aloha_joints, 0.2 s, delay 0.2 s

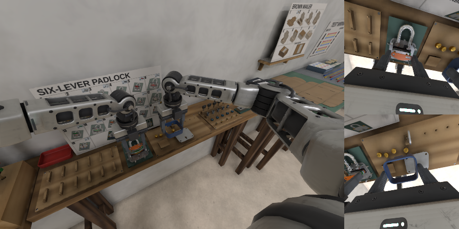R joints 72 42 -76 91 -103 92 -136, 481 -208 83, 0 0 -100, 6 -100 0, 80. L joints 90 1 -108 70 -84 73 -108, 471 -38 60, 0 0 -100, 7 -100 0, 55. Torso joints 405. Base. Camera 117 -36 488, 70 -32 -64, -42 -91 0
[1.568, 0.024, -1.885, 1.222, -1.466, 1.274, -1.891, 0.50, 1.248, 0.734, -1.327, 1.596, -1.804, 1.602, -2.371, 0.72, 0.405, 0.000, 0.000, 0.000]

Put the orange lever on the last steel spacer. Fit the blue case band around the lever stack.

[1.542, 0.008, -1.906, 1.189, -1.466, 1.255, -1.915, 0.46, 1.250, 0.734, -1.326, 1.595, -1.802, 1.604, -2.371, 0.67, 0.404, 0.000, 0.000, 0.000]
